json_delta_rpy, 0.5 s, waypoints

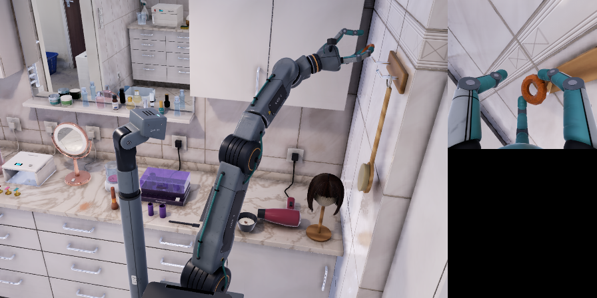R 534 -394 931, 33 -88 33, -24 -42 -87, 59, tips 0 -37 147, 33 19 147, -33 19 146. Camera -821 -194 1267, 86 15 -49, 18 -98 3

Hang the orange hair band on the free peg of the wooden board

{"arm": {"position": {"x": -0.4, "y": -18.6, "z": -20.1}, "rotation": {"roll": -0.9, "pitch": -0.2, "yaw": 0.0}, "grip": 0.41, "thumb": {"thumb_x": 0.0, "thumb_y": -0.5, "thumb_z": 0.1}, "index": {"index_x": -1.4, "index_y": -0.1, "index_z": -0.5}, "middle": {"middle_x": 0.6, "middle_y": -0.4, "middle_z": -0.5}}}
